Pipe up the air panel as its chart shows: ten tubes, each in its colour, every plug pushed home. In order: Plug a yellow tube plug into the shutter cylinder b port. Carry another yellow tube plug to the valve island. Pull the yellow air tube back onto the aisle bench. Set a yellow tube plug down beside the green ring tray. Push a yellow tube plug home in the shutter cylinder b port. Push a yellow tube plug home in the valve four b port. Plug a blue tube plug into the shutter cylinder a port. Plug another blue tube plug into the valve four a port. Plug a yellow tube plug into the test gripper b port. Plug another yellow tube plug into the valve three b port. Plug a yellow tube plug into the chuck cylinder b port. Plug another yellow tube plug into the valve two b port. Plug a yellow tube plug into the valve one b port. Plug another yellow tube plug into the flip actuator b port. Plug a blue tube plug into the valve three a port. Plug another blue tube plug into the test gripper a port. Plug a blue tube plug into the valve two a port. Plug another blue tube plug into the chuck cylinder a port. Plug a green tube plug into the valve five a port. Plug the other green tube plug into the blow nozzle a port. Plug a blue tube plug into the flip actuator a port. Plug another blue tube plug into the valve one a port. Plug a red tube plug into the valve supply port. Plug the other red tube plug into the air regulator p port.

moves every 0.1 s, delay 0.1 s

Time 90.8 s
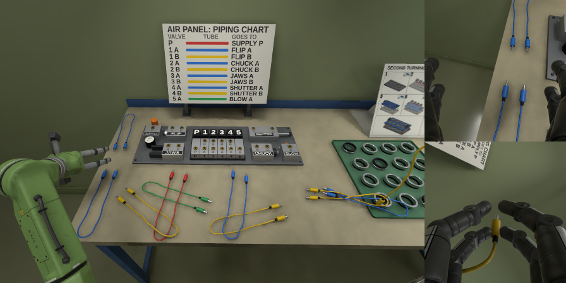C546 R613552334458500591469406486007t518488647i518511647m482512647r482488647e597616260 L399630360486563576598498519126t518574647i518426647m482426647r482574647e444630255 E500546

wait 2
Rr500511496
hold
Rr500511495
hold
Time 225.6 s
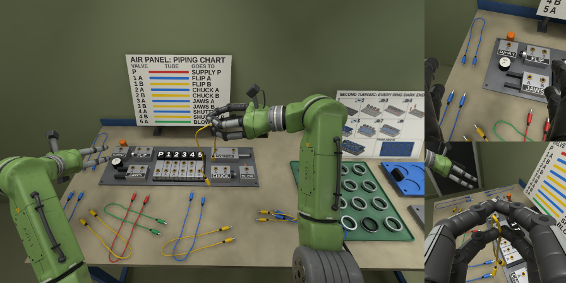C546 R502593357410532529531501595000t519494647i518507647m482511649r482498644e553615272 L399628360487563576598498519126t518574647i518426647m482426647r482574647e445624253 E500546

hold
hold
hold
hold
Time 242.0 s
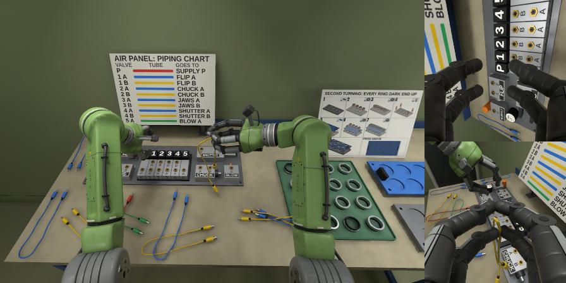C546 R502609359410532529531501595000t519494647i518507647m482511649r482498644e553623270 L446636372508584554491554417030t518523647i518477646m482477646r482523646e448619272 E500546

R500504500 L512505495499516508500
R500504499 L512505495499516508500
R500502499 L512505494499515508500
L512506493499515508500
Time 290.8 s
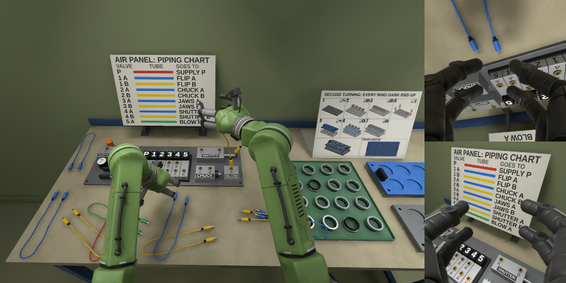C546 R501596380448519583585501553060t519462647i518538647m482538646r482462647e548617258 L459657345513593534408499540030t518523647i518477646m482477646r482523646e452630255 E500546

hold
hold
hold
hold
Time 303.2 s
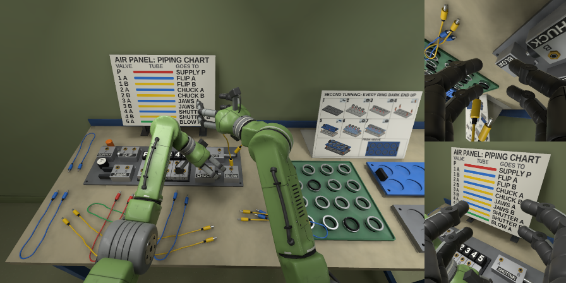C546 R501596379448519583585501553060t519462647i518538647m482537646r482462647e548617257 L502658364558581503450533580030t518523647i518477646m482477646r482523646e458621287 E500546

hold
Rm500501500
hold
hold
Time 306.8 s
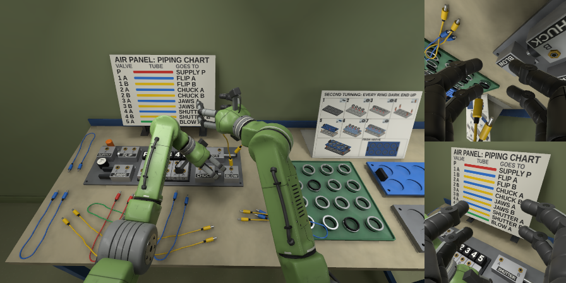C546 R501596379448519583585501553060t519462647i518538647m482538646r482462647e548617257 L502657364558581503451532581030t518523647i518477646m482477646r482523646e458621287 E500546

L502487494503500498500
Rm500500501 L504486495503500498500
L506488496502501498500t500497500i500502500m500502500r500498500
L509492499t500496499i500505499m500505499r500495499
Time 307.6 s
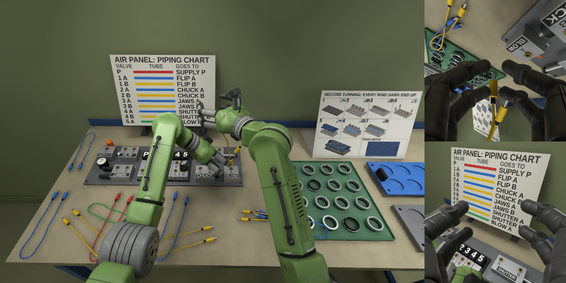C546 R501596380448519583585501553060t519462647i518538647m482538647r482462647e548617257 L508651363561579507453529583014t518516645i518486645m482486645r482514645e459620286 E500546

L507499503500500500500m500494502r500506502
L503499501
hold
Rm500501500
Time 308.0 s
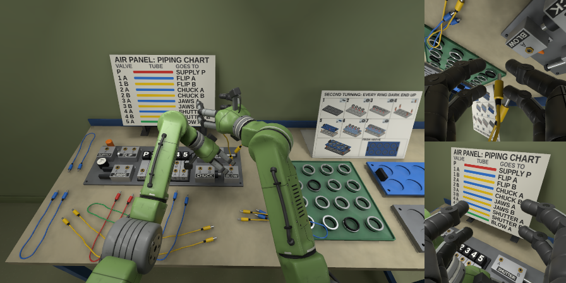C546 R501596379448519583585501553060t519462647i518538647m482538646r482462647e547617257 L510651365561579507453529583022t518519646i518481647m482481646r482519646e461620288 E500546

hold
hold
hold
L500499499
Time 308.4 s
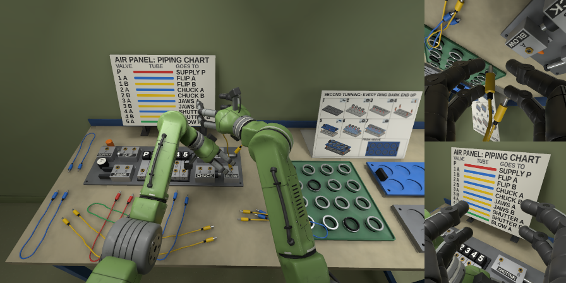C546 R501596379448519583585501553060t519462647i518538647m482538646r482462647e548617257 L510651365561579507453529583023t518519646i518480647m482480646r482519646e461620288 E500546

hold
hold
hold
hold
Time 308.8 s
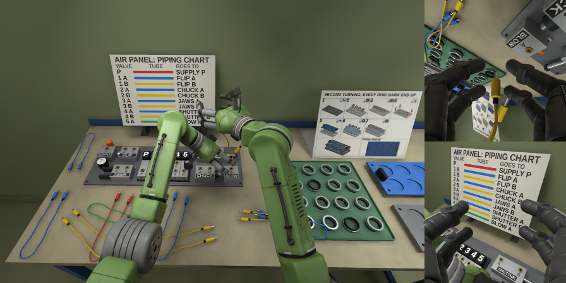C546 R501596379448519583585501553060t519462647i518538647m482538646r482462647e548617257 L510651365561579507453529583023t518519646i518480647m482480646r482519646e461620288 E500546

hold
hold
hold
hold
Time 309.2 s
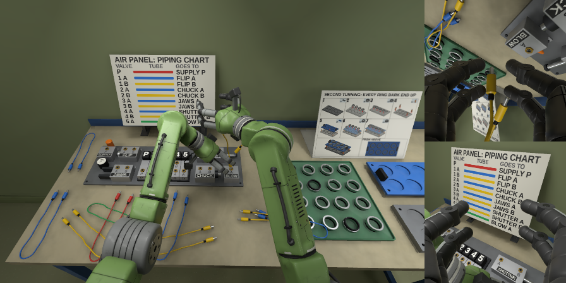C546 R501596379448519583585501553060t519462647i518538647m482538646r482462647e548617257 L510651365561579507453529583023t518519646i518480647m482480646r482519646e461620288 E500546

hold
Rm500500501
hold
Rm500499500
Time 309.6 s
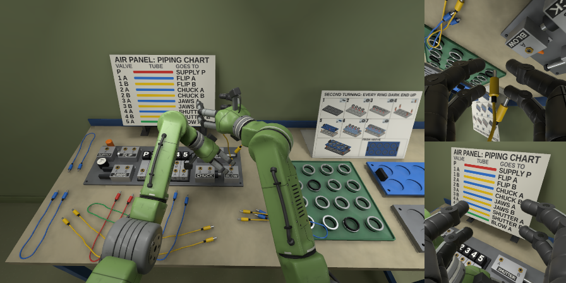C546 R501596379448519583585501553060t519462647i518538647m482539647r482462647e548617257 L510651365561579507453529583023t518519646i518480647m482480646r482519646e461620288 E500546

hold
hold
hold
hold
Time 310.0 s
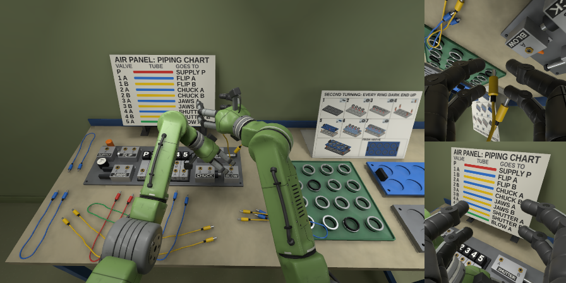C546 R501596379448519583585501553060t519462647i518538647m482537647r482462647e548617257 L510651365561579507453529583023t518519646i518480647m482480646r482519646e461620288 E500546

hold
hold
hold
Rm500501500
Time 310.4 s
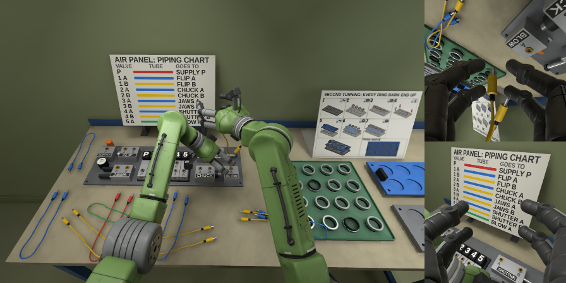C546 R501596379448519583585501553060t519462647i518538647m482537647r482462647e548617257 L510651365561579507453529583023t518519646i518480647m482480646r482519646e461620288 E500546

hold
hold
hold
hold
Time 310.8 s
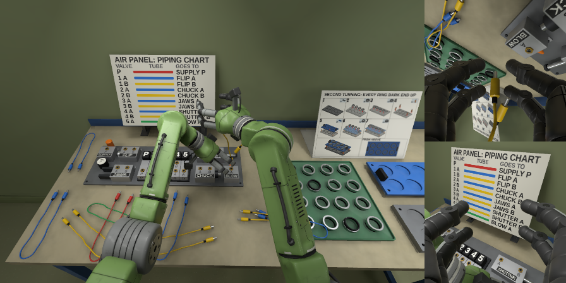C546 R501596379448519583585501553060t519462647i518538647m482538647r482462647e548617257 L510651365561579507453529583023t518519646i518480647m482480646r482519646e461620288 E500546

hold
hold
hold
hold
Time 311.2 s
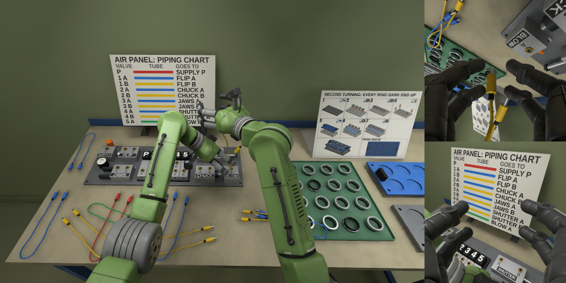C546 R501596379448519583585501553060t519462647i518538647m482538647r482462647e548617257 L510651365561579507453529583023t518519646i518480647m482480646r482519646e461620288 E500546

hold
hold
hold
hold
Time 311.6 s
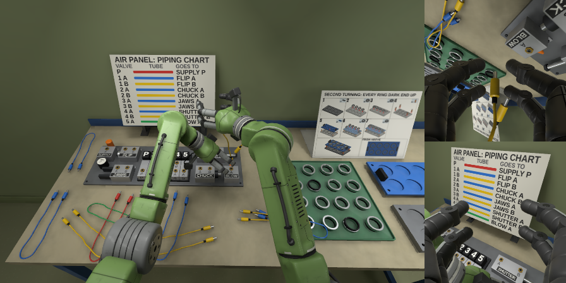C546 R501596379448519583585501553060t519462647i518538647m482538647r482462647e548617257 L510651365561579507453529583023t518519646i518480647m482480646r482519646e461620288 E500546

hold
hold
hold
hold
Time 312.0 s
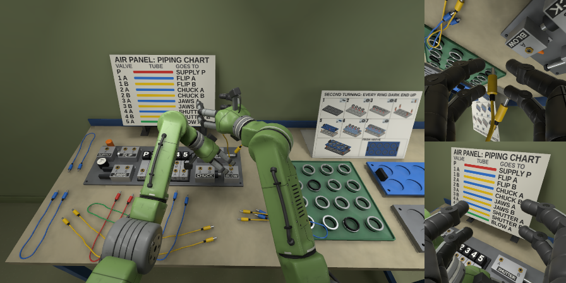C546 R501596379448519583585501553060t519462647i518538647m482538647r482462647e548617257 L510651365561579507453529583023t518519646i518480647m482480646r482519646e461620288 E500546

hold
hold
hold
hold
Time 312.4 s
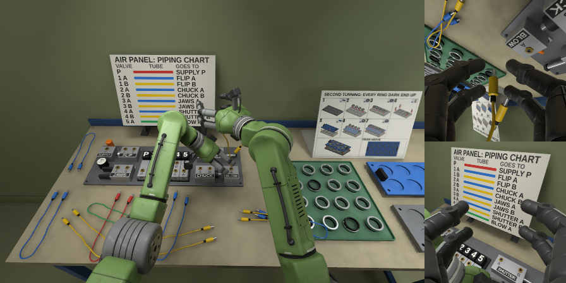C546 R501596379448519583585501553060t519462647i518538647m482538647r482462647e548617257 L510651365561579507453529583023t518519646i518480647m482480646r482519646e461620288 E500546

hold
hold
hold
hold
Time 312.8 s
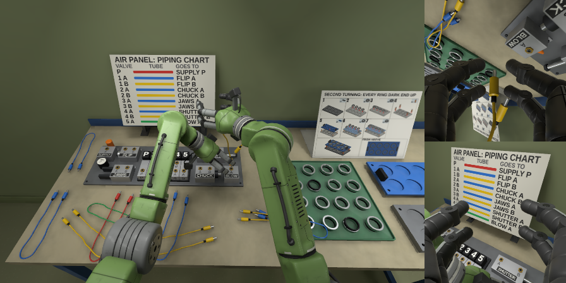C546 R501596379448519583585501553060t519462647i518538647m482538647r482462647e548617257 L510651365561579507453529583023t518519646i518480647m482480646r482519646e461620288 E500546

hold
hold
hold
hold
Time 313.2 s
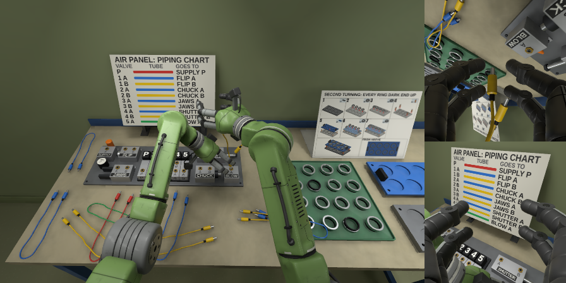C546 R501596379448519583585501553060t519462647i518538647m482538647r482462647e548617257 L510651365561579507453529583023t518519646i518480647m482480646r482519646e461620288 E500546

L501500500
L503501501t500498500i500503500m500502500r500498500
Lt500497499i500506498m500505498r500495498
Lt500488496i500518493m500517494r500483494
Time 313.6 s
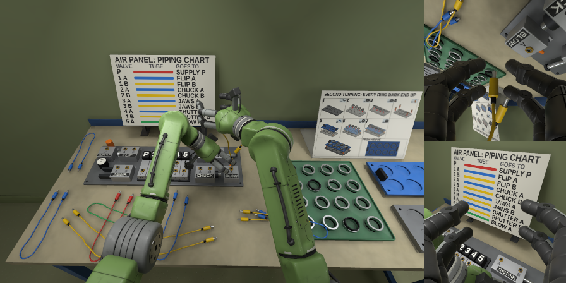C546 R501596379448519583585501553060t519462647i518538647m482538647r482462647e548617257 L511652366561579507453529583021t518518646i518482647m482481646r482519646e461620288 E500546

Lt500499500i500502500m500501500r500498500
Lt500494498i500510497m500510497r500490497
Lt500505502i500492503m500496502r500504502
Rm500500499 L500499499m500496502r500505502
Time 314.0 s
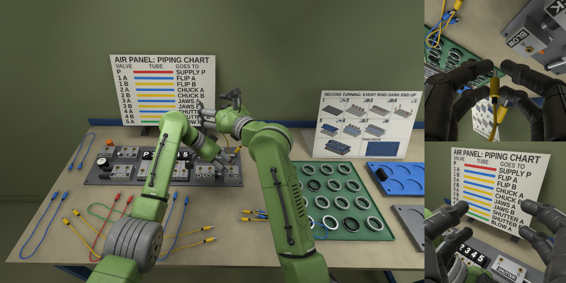C546 R501596379448519583585501553060t519462647i518538647m482538647r482462647e548617257 L511651366561579507453529583004t518512644i518492644m482487645r482512645e461620288 E500546

Lm500495502
Lm500498501
Lr500501500
Lm500501500r500499500
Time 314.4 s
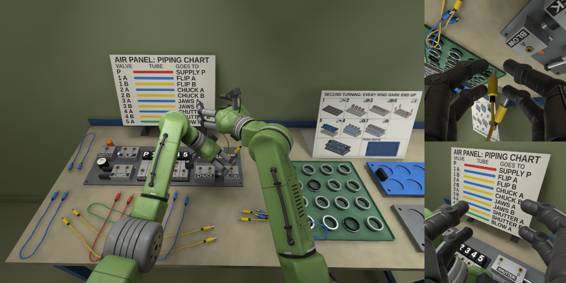C546 R501596379448519583585501553060t519462647i518538647m482538646r482462647e548617257 L511651366561579507453529583016t518516646i518484646m482483647r482517647e461620288 E500546

Rm500501501
hold
Rm500500501
hold
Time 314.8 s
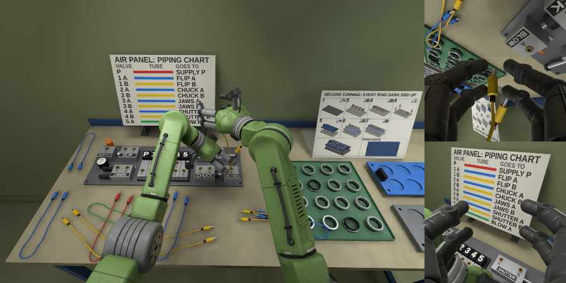C546 R501596379448519583585501553060t519462647i518538647m482539647r482462647e548617257 L511651366561579507453529583017t518517646i518484646m482484647r482517647e461620288 E500546

hold
hold
hold
hold
hold
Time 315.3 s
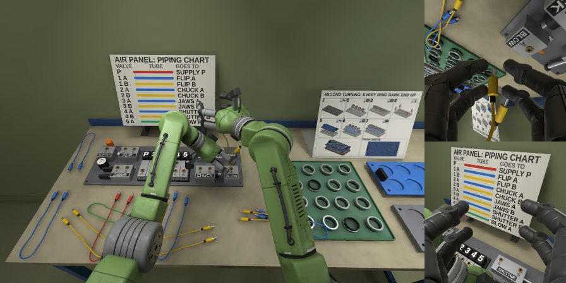C546 R501596379448519583585501553060t519462647i518538647m482538647r482462647e548617257 L511651366561579507453529583017t518517646i518484646m482484647r482516647e461620288 E500546

hold
hold
Rm500499500
hold
hold
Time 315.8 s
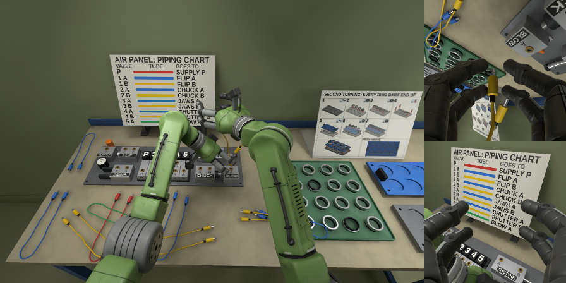C546 R501596379448519583585501553060t519462647i518538647m482538647r482462647e548617257 L511651366561579507453529583017t518517646i518484646m482484647r482516647e461620288 E500546

hold
hold
Rm500500499
hold
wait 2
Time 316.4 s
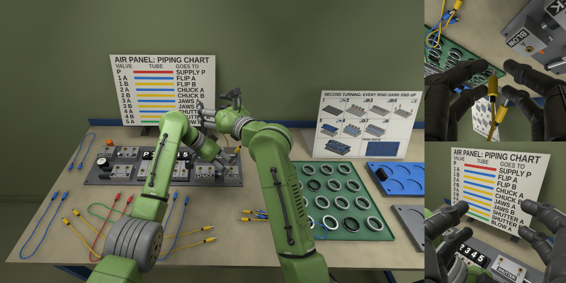C546 R501596379448519583585501553060t519462647i518538647m482537646r482462647e548617257 L511651366561579507453529583017t518517646i518484646m482484647r482516647e461620288 E500546

Rm500501500
hold
Lt500499501i500500501m500502500r500498500
Lt500496501i500504501m500504500r500495500
Rm500500501 Lt500495500m500504500r500496500
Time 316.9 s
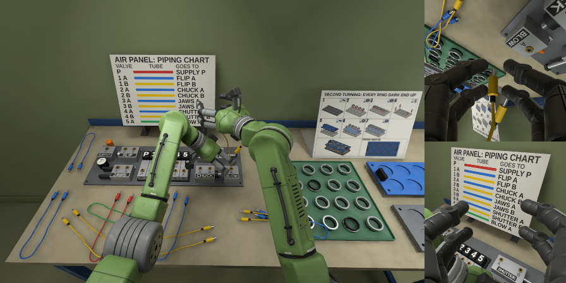C546 R501596379448519583585501553060t519462647i518538647m482538646r482462647e548617257 L511651366561579507453529583017t518516646i518484646m482484647r482516647e461620288 E500546

Lt500496498i500506498m500507498r500494498
Rm500500501 Lt500499500i500502500m500502500r500499500
Lr500499500
hold
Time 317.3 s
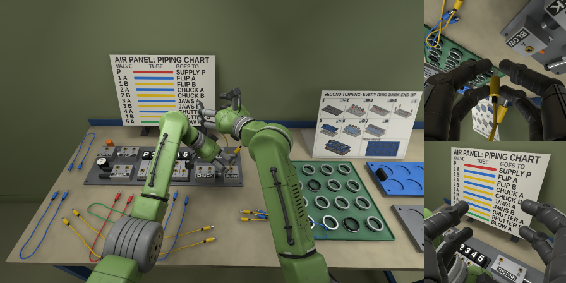C546 R501596379448519583585501553060t519462647i518538647m482538647r482462647e548617257 L511651366561579507453529583007t518512646i518489646m482488647r482512647e461620288 E500546

hold
Lm500501499
Rt500499500i500502500m500501500r500498500
R504500500499500499500t500495500i500505500m500505500r500495500 Lm500502499r500498499
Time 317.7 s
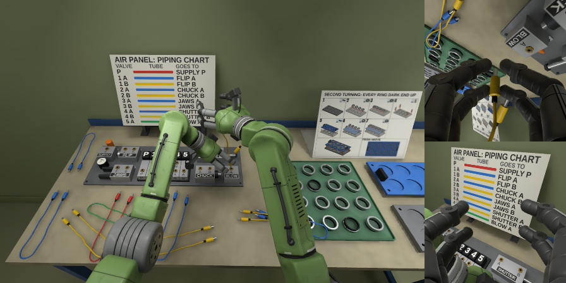C546 R501596379448519583585501553060t519462647i518538647m482538647r482462647e548617257 L511651366561579507453529583008t518512647i518488647m482487647r482513647e461620288 E500546

R509502501497500498500m500506499e500503506 Le500499501
R516504502495500497500m500506499
R522506504493500496500m500504499
R525507505491500495500
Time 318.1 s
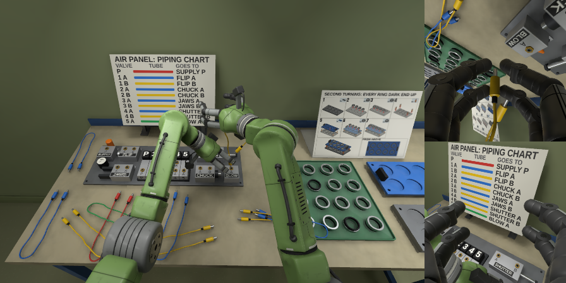C546 R505597380449523583585501553069t519457647i518542647m482544647r482458647e548617259 L511651366561579507453529583008t518512647i518488647m482487647r482512647e461619288 E500546

R526508504491500494500
R525510504490500494500 Lr500498499
R524512504490501494500m500499500
R523513503489501493500 Lm500503499
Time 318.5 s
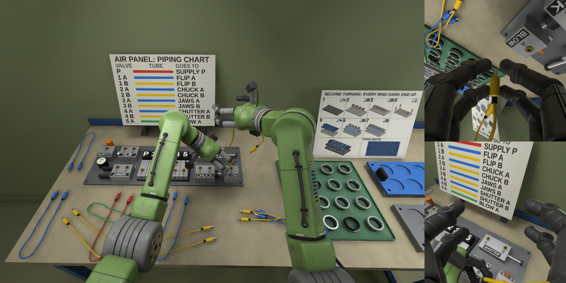C546 R515602383451537579585502553069t519457647i518543647m482546646r482458647e549614264 L511651366561579507453529583008t518512647i518488647m482487647r482512647e461619288 E500546

R522515501488500492500m500498501
R521517500487500492500 Lr500498500
R520518499486500492500m500498501 L499498499
R517519498486500492500m500498500 L498497498502499499500
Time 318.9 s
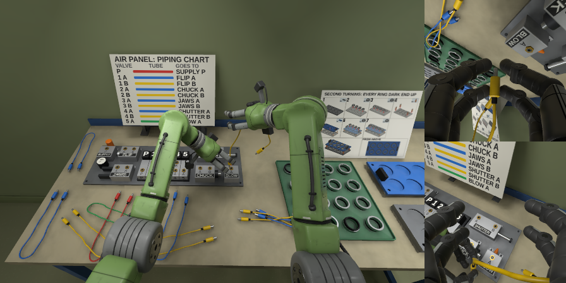C546 R525609384456555571585502552070t519457647i518543647m482544647r482458647e551611270 L511651366561579507453529583008t518512647i518488647m482488647r482512646e461619288 E500546

R516520498487500492500m500499500 L498496497
R515521497487500492500 L498496496503499499500
R514522495487501492500 L497495496504498499500
R512522494487501492500 L496496495504498499500m500503499r500497499
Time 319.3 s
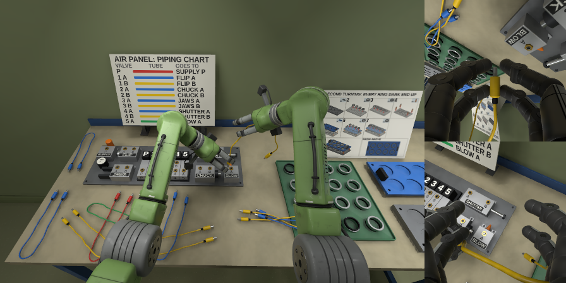C546 R532619383462572558585502552070t519457647i518543647m482543647r482458647e552606275 L511650365562578510452527583008t518512647i518488647m482488647r482512647e460620286 E500546

R511523494488500493500 L496494495504498498500
R510523494488500493500 L497493496504498498500m500501500r500500499
R509525493488500492500 L497494496505498499500m500499500r500501500
R508524493488500492500 L497495496505498499500m500498501
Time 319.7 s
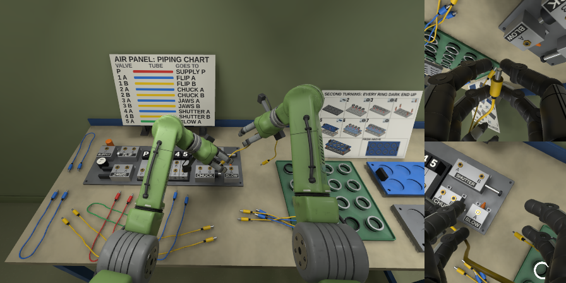C546 R538629380471585544586503551070t519457647i518543647m482543647r482457647e552604280 L509648364563576516450523583008t518512647i518488647m482490646r482510646e459623281 E500546

R508525492488500493500 L496495496504498499500r500501501
R507525492489500493500 L497495497503499499500
R505525491489500493500 L498496497503499499500
R503524492489500494500 L498498497
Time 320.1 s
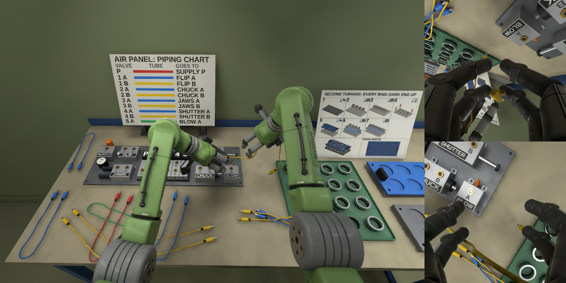C546 R542641377480594529586503551070t519457647i518543647m482543647r482457647e551602284 L508646363563574523448519583008t518512647i518488647m482488647r482512647e458625278 E500546

R502522492490500494500 L498498498501499500500
R501517493493500495500 Lm500501499r500499499
R501513494495500496500 Lm500502499
R500507496497500498500
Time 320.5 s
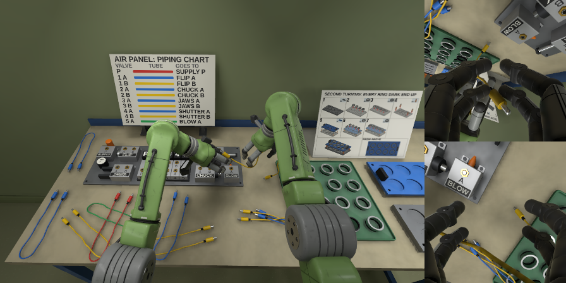C546 R543650374488598515586503550070t519457647i518543647m482543647r482456647e550602287 L508645363563573525447518583008t518512647i518488647m482487647r482512647e458625276 E500546

L500499498
hold
hold
hold
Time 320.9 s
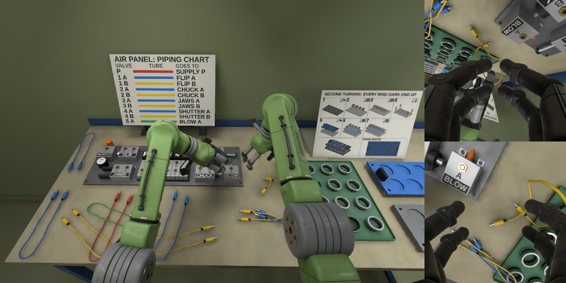C546 R543652373489599513586503550070t519457647i518543647m482543647r482457647e550602288 L508645363563573525447518583008t518512647i518488647m482488646r482511646e458625276 E500546

hold
hold
hold
hold
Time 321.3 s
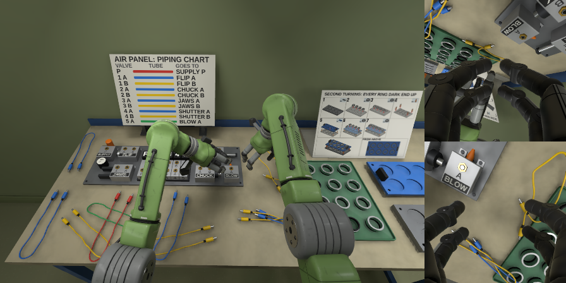C546 R543652373489599513586503550070t519457647i518543647m482543647r482457647e550602288 L508645363563573525447518583008t518512647i518488647m482488646r482511646e458625276 E500546

hold
hold
hold
R502501500502498501500t500504500i500496500m500496500r500504500
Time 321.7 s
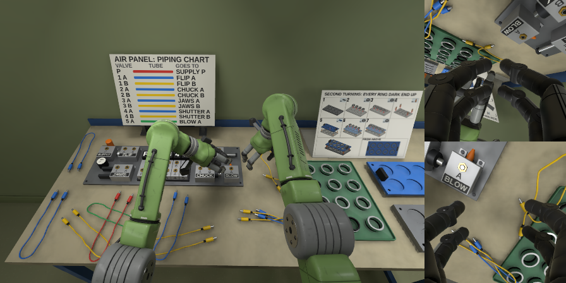C546 R543652373489599513586503550070t519457647i518543647m482543647r482457647e550602288 L508645363563573525447518583008t518512647i518488647m482488646r482511646e458625276 E500546

R504502500505497503500t500509500i500490500m500491500r500510500
R506504501509495506500t500512500i500488500m500488500r500512500
R509506501511493507500t500512500i500488500m500488500r500512500e509521486 Le500499501
R510508501512492508500t500513500i500488500m500488500r500512500
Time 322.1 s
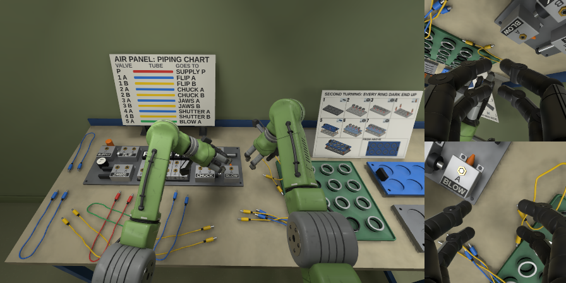C546 R545653374483596521583503555050t519467647i518533647m482533647r482467647e551605285 L508645362563573525447518583008t518512647i518488647m482488646r482511646e458625276 E500546

R509509502512492509500t500512500i500488500m500487500r500512500
R509509503512492509500t500503499i500496499m500495499r500504499
R509510502511492509500t500505498i500494498m500493498r500506498
R509511502511492509500t500503500i500497500m500497500r500504500
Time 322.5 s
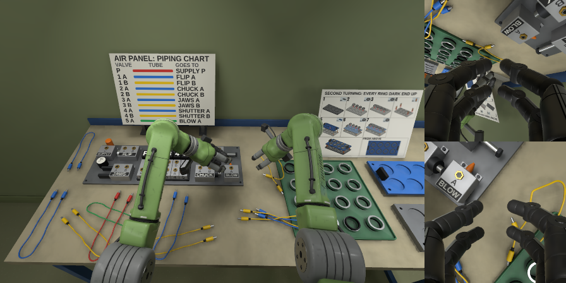C546 R548656376468589533576503565028t519478647i518522646m482522647r482477646e555612279 L508644363563573525447518583008t518512647i518488647m482488646r482511646e458624276 E500546

R509511502511492510500t500504500i500496500m500496500r500504500
R508512501510492510500t500502500i500497500m500496499r500503500
R508512501510492510500t499500500i500500501m500499500r500500501
R508514502510492511500t500499501i500500501m500501501r500500501
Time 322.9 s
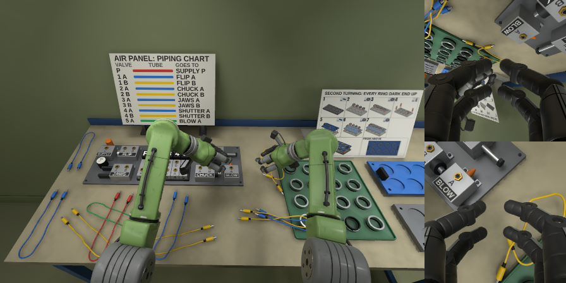C546 R551661377452578541567503574020t519482646i518518646m482517646r482482646e559618276 L508644363563573525447518583008t518512647i518488647m482488646r482511646e458624276 E500546

R508515502510491511500m500502501
R508516502509491511500
R508516502508491511500
R507517502507492511500
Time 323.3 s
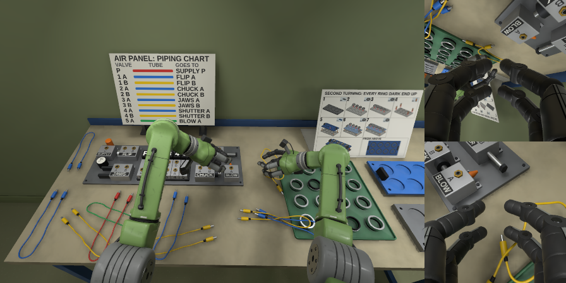C546 R553667379435563543556502582021t519481647i518519647m482519647r482481647e564622277 L508644363563573525447518583008t518512647i518488647m482488646r482511646e458624276 E500546

R506517501507493510500
R505513501506494508500
R503509500504496506500
R501504500502498503500
